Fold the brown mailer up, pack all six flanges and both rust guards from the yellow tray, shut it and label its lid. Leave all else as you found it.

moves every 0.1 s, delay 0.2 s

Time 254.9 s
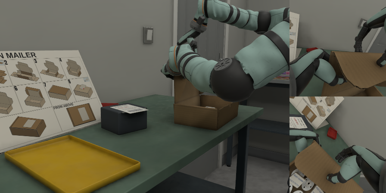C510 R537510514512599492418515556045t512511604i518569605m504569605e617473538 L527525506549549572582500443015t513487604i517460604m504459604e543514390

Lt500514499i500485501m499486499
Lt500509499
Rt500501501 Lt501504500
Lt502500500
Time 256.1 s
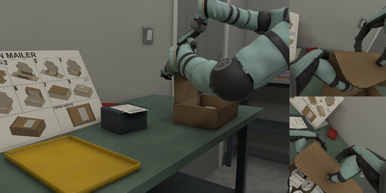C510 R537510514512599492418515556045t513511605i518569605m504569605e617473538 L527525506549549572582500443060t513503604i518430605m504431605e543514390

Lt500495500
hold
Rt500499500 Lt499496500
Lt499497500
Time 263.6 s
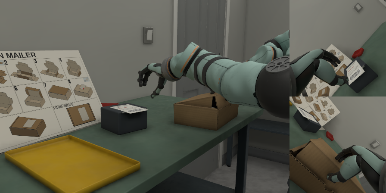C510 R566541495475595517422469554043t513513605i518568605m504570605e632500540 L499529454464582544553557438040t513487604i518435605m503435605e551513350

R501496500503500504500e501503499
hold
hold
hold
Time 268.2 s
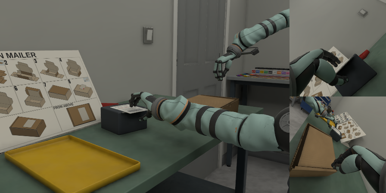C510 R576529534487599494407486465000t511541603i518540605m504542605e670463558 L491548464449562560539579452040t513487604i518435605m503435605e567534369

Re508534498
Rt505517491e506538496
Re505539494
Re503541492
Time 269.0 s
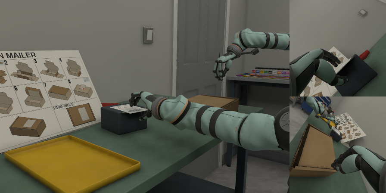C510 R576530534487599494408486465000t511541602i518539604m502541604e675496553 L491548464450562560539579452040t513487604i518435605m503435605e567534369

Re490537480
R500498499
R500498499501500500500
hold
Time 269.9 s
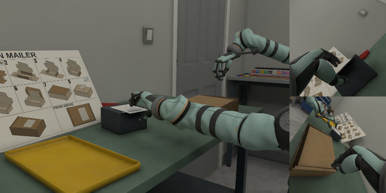C510 R576530534487599494407486465000t511541602i518539604m502541604e672510546 L491548464450562560539579452038t513486604i518435605m503436605e567534369

Lt500496500i500504500m500505500
Lt500496500i500504500
Lt500496500i500504500m500505500
Lt500496500i500504500m500505500
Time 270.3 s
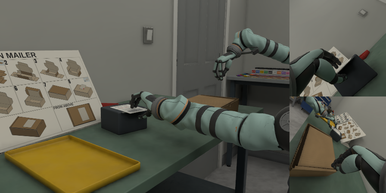C510 R576530534487599494407486465000t511541602i518539604m502541604e672510546 L491548464450562560539579452025t513480604i518442605m503443605e567534369

Lt500496500i500504500m500505500
Lt500496500i500504500m500505500
Lt499496500i500504500m500505500
Lt499496500i500504500m500505500
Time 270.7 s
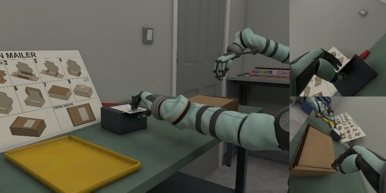C510 R576530534487599494407486465000t511541602i518539604m502541604e672510546 L491548464450562560539579452017t513476605i518446605m503448605e567534369

Lt500495500i500504500m501500500
Lt500495500i500504500m500499499
Lt500495500i500505500
Lt500495500i500499500
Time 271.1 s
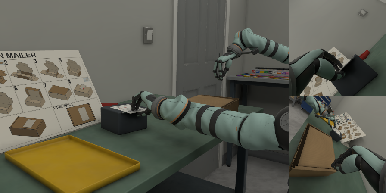C510 R576530534487599494407486465000t511541602i518539604m502541604e672510546 L491548464449562560539579452008t513471605i518451605m504450606e567534369

L500499499t500498499i500502499
Lt501494498i499505498m500502500
Lt501490496i499510497m500504499
Lt501488495i499511496m500505498
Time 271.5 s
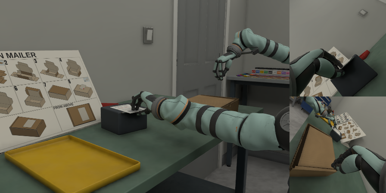C510 R576530534487599494407486465000t511541602i518539604m502541604e672510546 L491548464449562560539579452005t513468605i518451606m503450605e567534369

hold
Lt501492497i500511496m501505498
hold
hold
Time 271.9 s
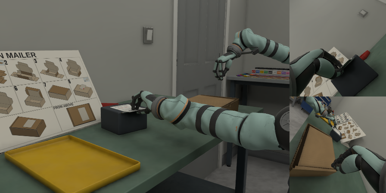C510 R576530534487599494407486465000t511541602i518539604m502541604e672510546 L491548464449561561539579453000t513464603i517452605m503451605e567534369

hold
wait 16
Lt500493498m500505498
hold
hold
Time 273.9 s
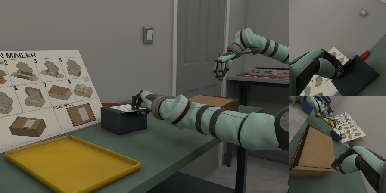C510 R576530534487599494407486465000t511541602i518539604m502541604e672510546 L491548464449561561539579453000t514464603i519453605m504451605e567535369

hold
L502499497
L504495495
L508488491
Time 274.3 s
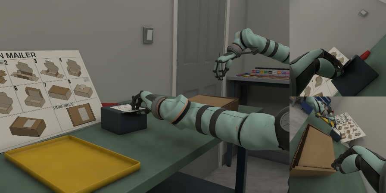C510 R576530534487599494407486465000t511541602i518539604m502541604e672510546 L491548464449561561539579453000t513465604i519453605m504451605e567535369

L512479486501500500500
L515467483502500501500t500493497i498510496m500504498
L513460486503500502500
L514460493503499503500
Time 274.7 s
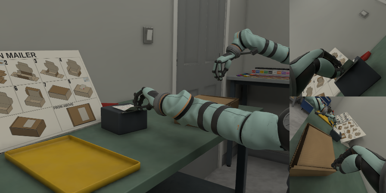C510 R576530535487599494407486465000t511541602i518539604m502541604e672510546 L493543461449561560540579453000t513464604i518456605m504454604e568534364

L520463502503498503500t502491497i500507497m500503499
L531476517503496502500
L540488530502495501500e530525534
L544494536501494501500e537525544
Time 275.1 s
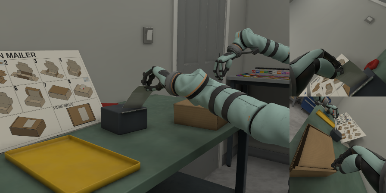C510 R576530534487599494407486465000t511541602i518539604m502541604e672510546 L500526458446557562537582457000t512465604i517457604m504454603e569532358

L545496537501493500500e543521549
L546497537501493500500e538514544
L547498538501493500500e526506537
L546499537500493500500e516502532
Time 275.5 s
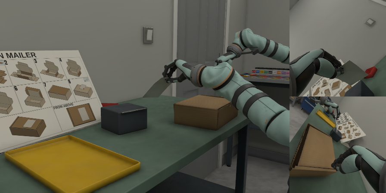C510 R576530534487599494407486465000t511541602i518539604m502541604e672510546 L520523475439556557541583463000t513465604i518457604m504454604e589544380

L546500536500493500500e508498530
L545505535501493500500e501496529
L544508534501494500500e498494531
L540509532501494500500e497493532
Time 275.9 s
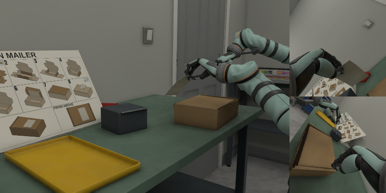C510 R576530534487599494407486465000t511541602i518539604m502541604e672510546 L538524489434555551545583467000t513465604i518457604m504454604e593544391

L535508527500495500500e498491531
L525511515500497500500e497494518
L516514503t502490496e495497505
L511516495501500500500e493500497
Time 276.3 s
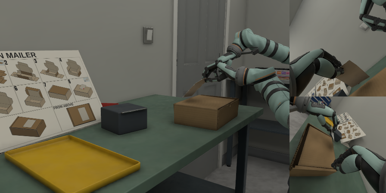C510 R576530535487599494407486465000t511541602i518539604m502541604e672510546 L555528504429554545547584473000t513465604i518457604m504454604e593541405

L509516491e493501494
L508516492500500500500e493501495
L507515494e497500496
L506514496500500500500
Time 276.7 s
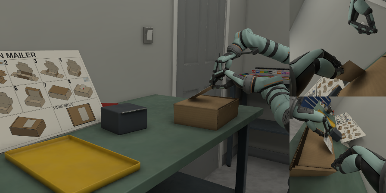C510 R576530534487599494407486465000t511541602i518539604m502541604e672510546 L562536503428553545547585475000t513465604i518457604m504454604e590541404

L505514497
L503510497
L501505498
L500501499
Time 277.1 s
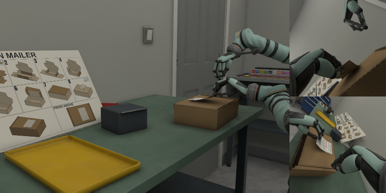C510 R576530534487599494407486465000t511541602i518539604m502541604e672510546 L564542502428553545546585475000t513465604i518457604m504454604e590541403

hold
hold
hold
hold
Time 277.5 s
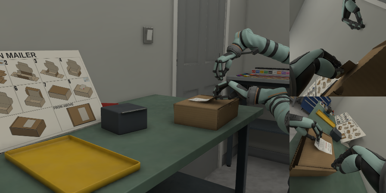C510 R576530534487599494407486465000t511541602i518539604m502541604e672510545 L564543502428553544546585474000t513465604i518457604m504454604e591541403

hold
L500499498
hold
hold
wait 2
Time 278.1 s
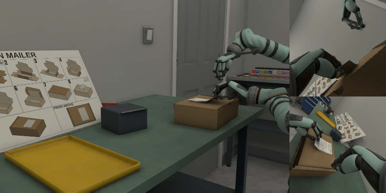C510 R576530534487599494407486465000t511541602i518539604m502541604e672510546 L564544502428553544546585474000t513465604i518457604m504454604e591541403

hold
hold
hold
hold
hold
hold
Lt503490496
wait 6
R494501494
R486504487501499499500
R473509475501497498500e468510492
R461513466501496497500e455512487
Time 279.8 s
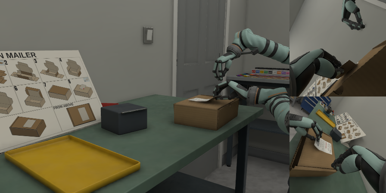C510 R574531533487599494408486465000t511541602i518539604m502541604e669511545 L564544502428553544546585474000t513465604i518457604m504454604e591541403

R456515461501496497500e451510484
R458516461502496498500e454507481
R468517469502496499500e465507482
R479518480501498499500e478507484
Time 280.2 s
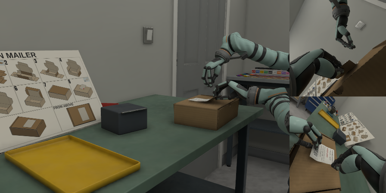C510 R560536521492600495409490460000t511541602i518539604m502541604e653515540 L564544502428553544547585474000t513465604i518457604m504454604e591541403

R490517490
R497513496
R500508499
R500504500
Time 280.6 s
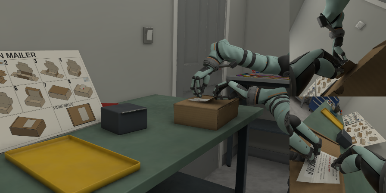C510 R550545512494600496410493456000t511541602i518539604m502541604e643517534 L564544502428553544546585474000t513465604i518457604m504454604e591541403

hold
hold
Lt501495499i499503499m500501500
Lt499500500i500501500m500501500
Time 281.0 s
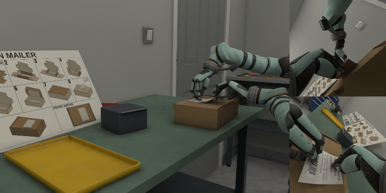C510 R549546511493600496410492456000t511541602i518539604m502541604e643518533 L564543502428553545546585475000t514465604i518457604m504455604e591541403

Lt500501500i500499500m500499500
Lt500502500i500498500m500498500
Lt500502500i500497500m500497500
Lt500503500i500497500m500496500
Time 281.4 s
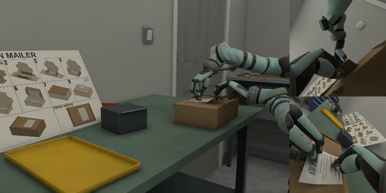C510 R549546511493600496410492456000t511541602i518539604m502541604e643518533 L564544502428553545546585474000t513466604i518456605m504455604e591541403

Lt500507500i500495500m500496500
Lt500508500i500495500m500496501
Lt500508500i500495501
Lt500506500m500498501
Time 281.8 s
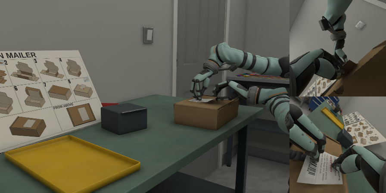C510 R549546511493600496410492456000t511541602i518539604m502541604e643518533 L564544502428553544546585474005t513469604i518452605m504451604e591541403

hold
L502498499
L504498497t499501500
L507499495t499500501
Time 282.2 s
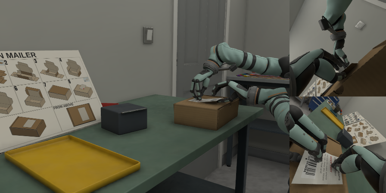C510 R549546511493600496410492456000t511541602i518538604m502541604e643518533 L564544502428553544546585474017t513477604i518448606m504448605e591541403

L512498492t499499500
L515497489t500497500
L508495481
L495491469500501500500
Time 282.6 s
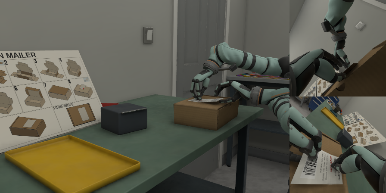C510 R549546511493600496410492456000t511541602i518538604m502541604e643518533 L568543499428553545546585474017t512477605i518448606m504448605e594542400

L480489461497505498500e474502457
L467486459493511494500e456494448
L459482460490517492500e444482443
L457480463489521491500e437468443
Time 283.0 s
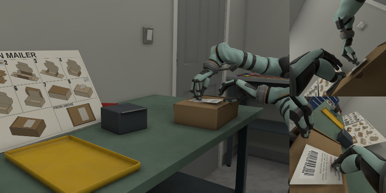C510 R549546511493600496410492456000t511541602i518538604m502541604e643518533 L564540486432557547547582469014t513475604i518448606m504448605e583542382

L456479465489522491500e432450444
L455478465488522491500e431430445
L461479469489519492500e444422453
L470484476492514493500e463430466
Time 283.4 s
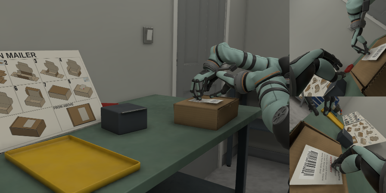C510 R549546511493600496410492457000t511541602i518538604m502540603e643518533 L548533471454571553544570444014t513474604i518448606m504448605e562529363

L481489485495509495500e480452480
L491495494e492479492
L498498499e498495499
L500499500
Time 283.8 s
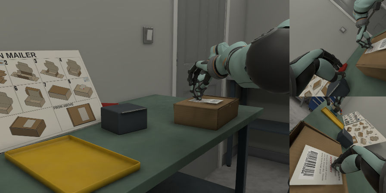C510 R549546511493600496410493457000t511541602i518538604m502540603e643518533 L536527461474581552536558427014t513474604i518448606m504448605e545501347

hold
hold
hold
L500500501
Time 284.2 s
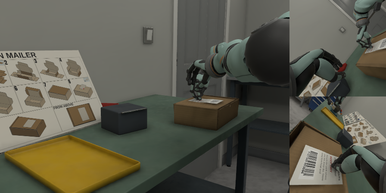C510 R549546511493600496410492456000t511541602i518538604m502540603e643518533 L535527460475582552536558427014t513474604i518448606m504448605e544500347

hold
hold
hold
R503502498
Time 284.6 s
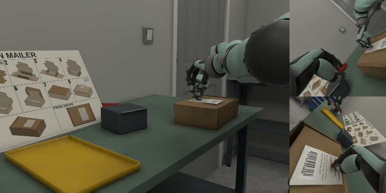C510 R549546511493600496410493456000t511541602i518538604m502540603e643518533 L535527460474582552536558427014t513474604i518448606m504448605e544500347

R508502495
R515501491
R521502487
R525502484 L502498500
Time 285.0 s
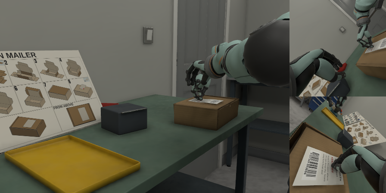C510 R551546510493600496410492457000t511541602i518538604m502541604e644519533 L534527460475582552536558427014t513474604i518448606m504448605e544500347

R526501484
R524501483
R520501482
R511501481
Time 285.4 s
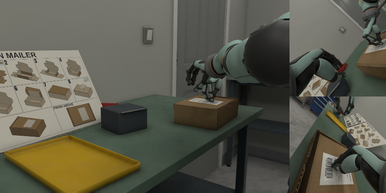C510 R561547503493600497410492457000t511541602i518538604m502541604e652521533 L535527460474582552536558427014t513474604i518448606m504448605e544500347

R500501482
R489501490
R480500502
R474500513
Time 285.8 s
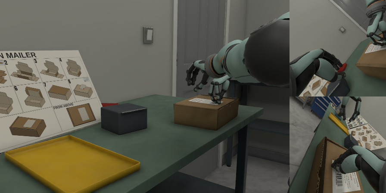C510 R563547496493600497410492457000t511541602i518538604m502540603e654524532 L535527461474582552536558427014t513474604i518448606m504448605e544500347

R470500520
R471500523
R473500524
R483500525
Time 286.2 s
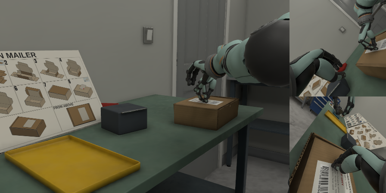C510 R550547503494600496410493456000t511541602i518538604m502540603e642519532 L535527460474582552536558427014t513474604i518448606m504448605e544500347

R498501525
R510501524
R517502522
R522502514
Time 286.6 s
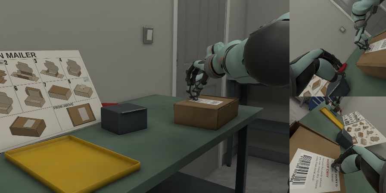C510 R546546512494600496410493456000t511541602i518538604m502540604e639516533 L534527460475582552536558427014t513474604i518448606m504448605e544500347

R526503501
R529503489
R531502482
R530502481
